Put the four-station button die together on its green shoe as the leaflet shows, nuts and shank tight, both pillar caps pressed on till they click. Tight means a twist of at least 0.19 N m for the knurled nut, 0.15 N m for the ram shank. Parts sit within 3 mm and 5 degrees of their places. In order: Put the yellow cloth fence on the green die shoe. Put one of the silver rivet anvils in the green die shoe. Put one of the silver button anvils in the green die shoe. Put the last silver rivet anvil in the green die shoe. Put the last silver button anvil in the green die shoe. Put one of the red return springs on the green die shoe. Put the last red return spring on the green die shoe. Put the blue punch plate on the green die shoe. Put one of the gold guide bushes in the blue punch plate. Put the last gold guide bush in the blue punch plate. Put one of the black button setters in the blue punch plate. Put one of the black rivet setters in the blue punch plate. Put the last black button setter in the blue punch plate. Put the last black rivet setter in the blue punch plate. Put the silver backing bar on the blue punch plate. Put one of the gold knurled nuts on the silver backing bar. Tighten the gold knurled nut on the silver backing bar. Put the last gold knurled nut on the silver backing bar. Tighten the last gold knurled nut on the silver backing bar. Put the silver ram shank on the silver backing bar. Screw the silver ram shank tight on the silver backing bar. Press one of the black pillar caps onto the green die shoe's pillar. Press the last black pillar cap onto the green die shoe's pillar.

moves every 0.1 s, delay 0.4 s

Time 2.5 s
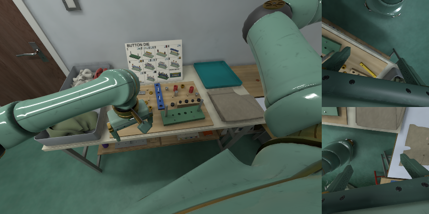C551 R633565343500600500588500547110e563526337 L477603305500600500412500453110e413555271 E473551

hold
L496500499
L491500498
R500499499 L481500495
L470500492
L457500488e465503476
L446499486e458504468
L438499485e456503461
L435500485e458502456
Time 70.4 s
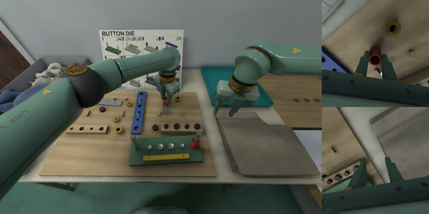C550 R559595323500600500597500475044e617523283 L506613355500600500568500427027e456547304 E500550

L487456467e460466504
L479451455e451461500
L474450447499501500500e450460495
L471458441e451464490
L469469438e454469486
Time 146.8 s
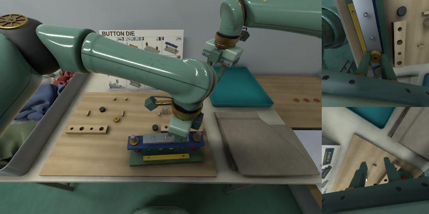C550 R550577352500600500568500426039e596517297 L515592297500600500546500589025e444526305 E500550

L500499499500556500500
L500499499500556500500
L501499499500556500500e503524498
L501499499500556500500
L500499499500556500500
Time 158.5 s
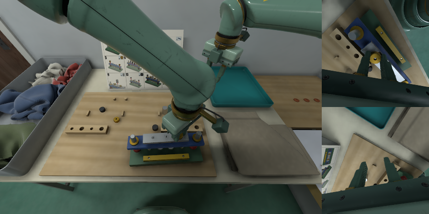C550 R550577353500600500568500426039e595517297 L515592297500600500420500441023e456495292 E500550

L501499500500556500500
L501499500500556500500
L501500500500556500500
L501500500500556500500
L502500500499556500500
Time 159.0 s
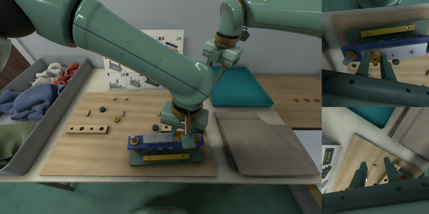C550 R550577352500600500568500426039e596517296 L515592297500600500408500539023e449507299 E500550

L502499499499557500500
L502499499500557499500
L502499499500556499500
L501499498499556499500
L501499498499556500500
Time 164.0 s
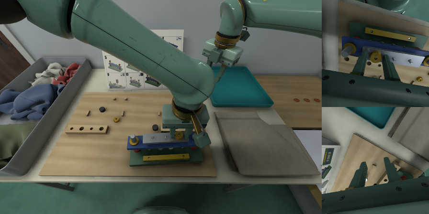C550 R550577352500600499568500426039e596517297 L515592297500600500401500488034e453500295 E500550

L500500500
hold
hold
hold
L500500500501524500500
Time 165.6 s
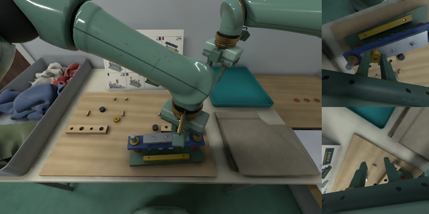C550 R550577352500600500568500426039e596517296 L515592297500600500419500558023e448509300 E500550

L501501499499557500500
L500501499500558500500
L500501499500558500500
L500501499499558500500
L500501498499558500500
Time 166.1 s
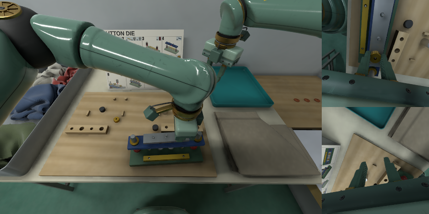C550 R550577352500600500568500426039e596517296 L515592297500600500511500599023e445522304 E500550

L501501498499557500500e500528500
L501501498500557500500
L500501498500558500500
L500501498500559500500
L500501499499556500500e502525498
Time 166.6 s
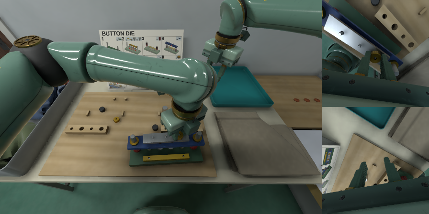C550 R550577352500600500568500426039e596517296 L515592297500600500592500539023e443534306 E500550

L500500499499543500500
L500500499500527500500
hold
L500500499500504500500
hold
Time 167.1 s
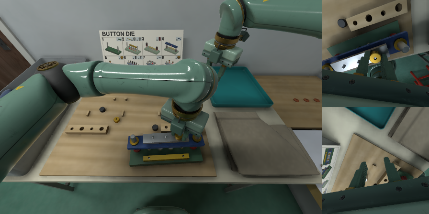C550 R550577353500600500568500426039e596517297 L515592298500600500582500442026e444547305 E500550

hold
L500500499500500500515
L500500499500500500512
hold
hold
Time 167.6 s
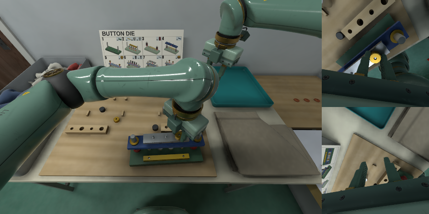C550 R550577352500600500568500426039e596517297 L515592297500600500565500424024e444549305 E500550

hold
L500495499
L499488499500499500500
L498480500500497500500
L495474503500493500504
L484474509500482500500
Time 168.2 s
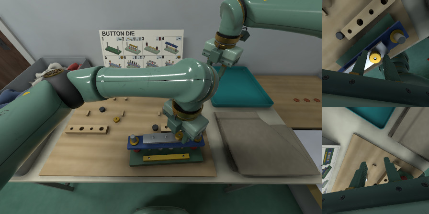C550 R550577352500600500568500426039e596517297 L515592297500600500565500424036e444549305 E500550

L472479515500469500500
L460488520500457500500e457479498
L452497524500449500500e450485494
L448505527500445500500e448490490
L448512529500444500500
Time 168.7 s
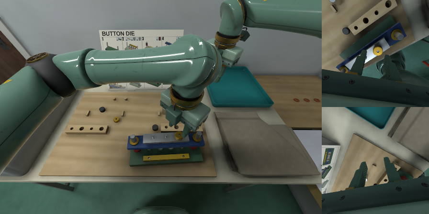C550 R550577352500600500568500426039e595517297 L512582299500600500574500433040e441539306 E500550

L449523529500443500500
L450534528500443501500
L450540526500444501500
L449541525500445500500
L449535524500448500500
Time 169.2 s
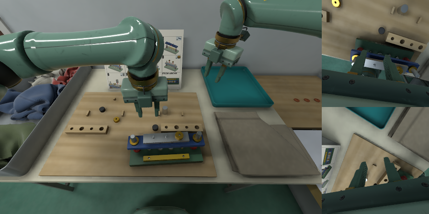C550 R550577352500600500568500426039e596517296 L488582312501600500598499518040e416532302 E500550

L452528523500453500500
L464518517500465501500
L478510511501478501500
L490503505501490501500
L497500501
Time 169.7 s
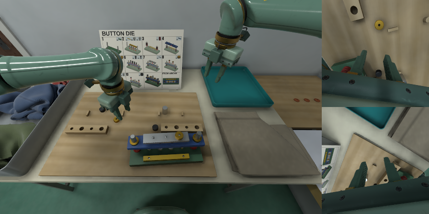C550 R550577352500600500568500426039e596517296 L461601325500600500536500593040e397539292 E500550

hold
hold
L500502499500498500500
L500506499500495500500
L500515498500493500500
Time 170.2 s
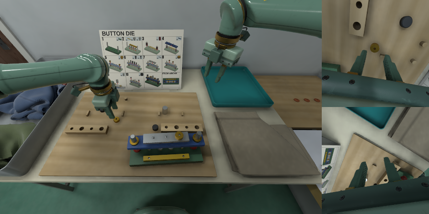C550 R550577352500600500568500426039e596517296 L450607331500600500500500600040e392540289 E500550

L499522498500493499500
L499523499
L499519500
L500514500
L499510499
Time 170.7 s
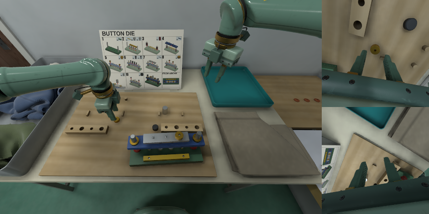C550 R550577352500600500568500426039e596517297 L450611330500600500493500600040e392542289 E500550

hold
L500501500500500500460
hold
hold
L500500499
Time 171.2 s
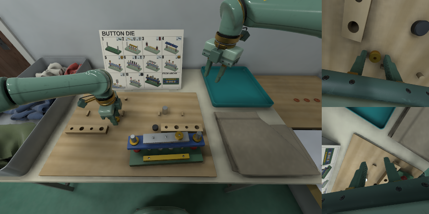C550 R550577352500600500568500426039e596517296 L449620330500600500490500600040e393547289 E500550

L500499499
L500495499
L500489499500499500500
L502480497500497500500
L506471495500494500500
L514462488500485501500
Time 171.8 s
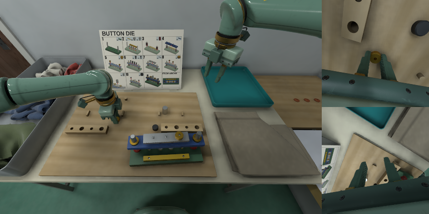C550 R550577352500600499568500426039e596517296 L449620331500600500490500600023e393547289 E500550

L523455481500474501500
L534452473500462500500
L542453467499454499500
L546464464499449500500
L547476463499447500500
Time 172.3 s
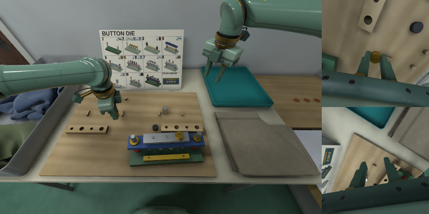C550 R550577352500600499568500426039e596517296 L454605327500600501474499597023e392540289 E500550

L547487462499446499500
L546494463499447499500
L541497466499453499500
L534498471500460499500
L524499480500471499500
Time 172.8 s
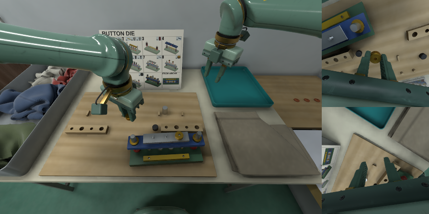C550 R550577352500600499568500426039e596517296 L476587310499600501409499542023e405518294 E500550

L515500488500482500500
L507500494499492500500
hold
L500500499500500499500
hold
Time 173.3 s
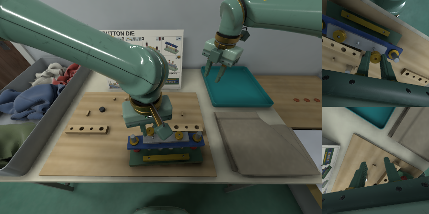C550 R550577352500600499568500426039e596517297 L493586297500600500404500473023e425503297 E500550

hold
L500503499
L500506499
L500507499
L500506499
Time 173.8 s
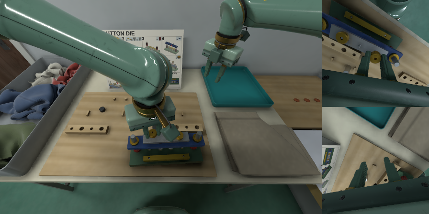C550 R550577352500600500568500426039e596517297 L494586296500600500405500469023e428503297 E500550

L500504499
L500503500
L500503500
L500504500
hold
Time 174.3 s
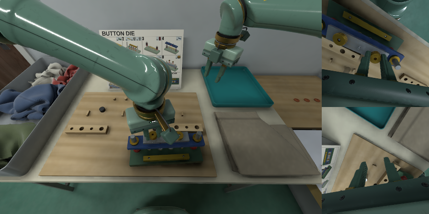C550 R550577352500600500568500426039e596517296 L494589295500600500405500469023e428504297 E500550

hold
hold
L500501499
L499502499500504500500
L499502499500523500500
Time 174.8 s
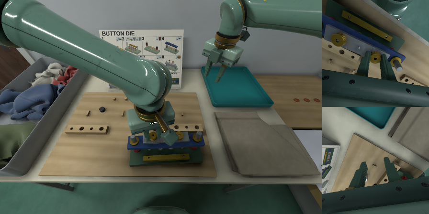C550 R550577352500600500568500426039e596517296 L494591296500600500405500469023e429505298 E500550

L499502499500545500500
L499502499500556500500
L499502499500559500500e492526507
L499502499500559500500
L499502499500559500500
L499502499500559500500e495527505
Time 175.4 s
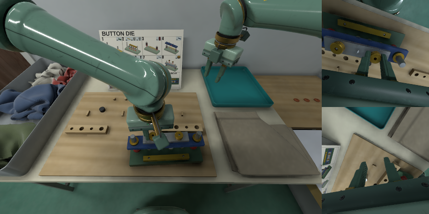C550 R550577352500600500568500426039e596517297 L494591296500600500400500501023e427509299 E500550

L499502500500559500500
L500502500500559500500
L500502500500559500500
L500502500500559500500e498526502
L500501501500559500500
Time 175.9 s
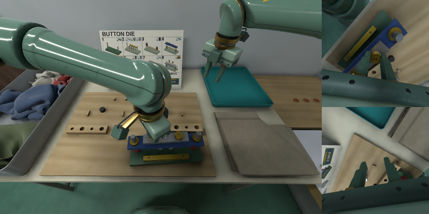C550 R550577353500600500568500426039e596517297 L494592296500600500453500588023e423522302 E500550

L500501501500559500500
L500501500500559500500
L500501500501559500500e501526500
L500501500500559500500
L501501500500559500500
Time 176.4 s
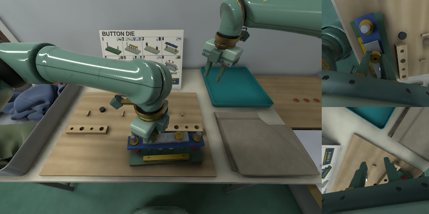C550 R550577353500600500568500426039e596517297 L494592296500600500554500584023e422533304 E500550

L501501500500559499500
L500501500500559499500e503527496
L500500500500559500500
L500500500500559500500
L500499499500559500500
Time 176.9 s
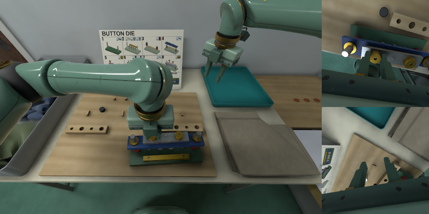C550 R550577352500600500568500426039e596517297 L494591296500600500600500493023e423545303 E500550

L501499499500559500500e503512498
L501499499500556500500e502506499
L501499499500541500500e500501500
L500500499500525500515e499498500
L500500499500511500511
